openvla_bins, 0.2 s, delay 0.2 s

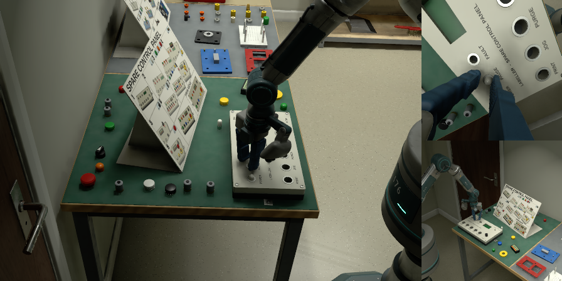R 113 64 1264, -4 77 64, 64 51 -57, 23. Base. Camera 911, 4 -77 -64

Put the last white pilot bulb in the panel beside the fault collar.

129 122 123 128 129 129 66 128 128 128
